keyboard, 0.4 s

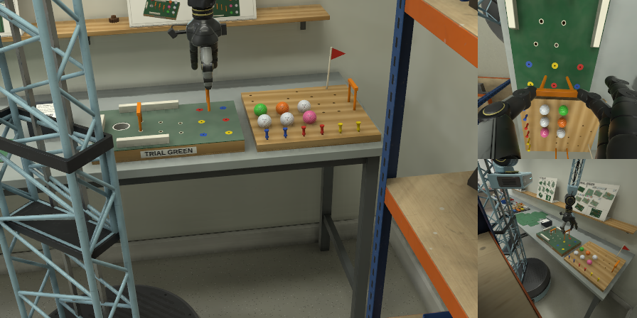R -117 668 1674, 0 100 1, -12 -1 99, 72, tips 0 -50 176, 30 96 176, 0 46 178, -30 95 176. Base. Camera 832, -2 50 87, 100 3 0

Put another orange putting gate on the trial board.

> a89 f5 s22 x15
